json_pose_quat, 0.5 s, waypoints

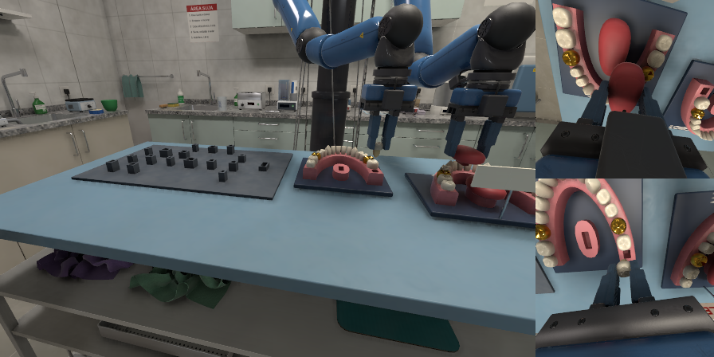R 563 111 1011, 0 -1 -100, -10 99 -1, 20. L 560 286 1004, -1 -1 -100, 0 -100 1, 48. Base. Camera 1148 -5 1151, -90 -21 -38, -23 97 0
{"right": {"position": [0.563, 0.111, 1.011], "rotation": [0.000, -0.052, 0.999, -0.005], "gripper": 0.020}, "left": {"position": [0.560, 0.286, 1.004], "rotation": [0.004, 1.000, 0.002, -0.003], "gripper": 0.048}, "base": [0.000, 0.000, 0.000]}

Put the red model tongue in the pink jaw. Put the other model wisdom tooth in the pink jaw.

{"right": {"position": [0.564, 0.117, 1.012], "rotation": [0.000, -0.041, 0.999, 0.000], "gripper": 0.000}, "left": {"position": [0.560, 0.284, 1.005], "rotation": [0.003, 1.000, 0.003, -0.002], "gripper": 0.038}}
